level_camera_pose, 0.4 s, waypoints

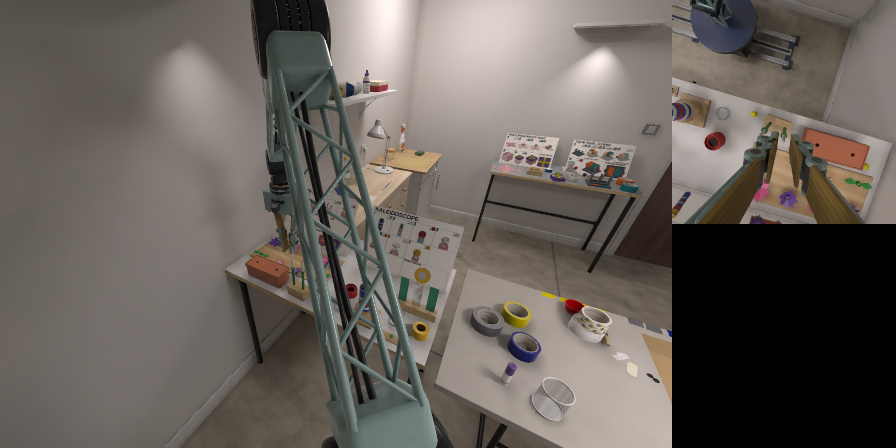R -184 625 890, 0 100 -1, -93 0 37, 20. Base. Camera 884, 0 51 86, 100 0 0
R454656472500600499407500537020 B500500500

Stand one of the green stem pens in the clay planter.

R455661475500600501413500549020
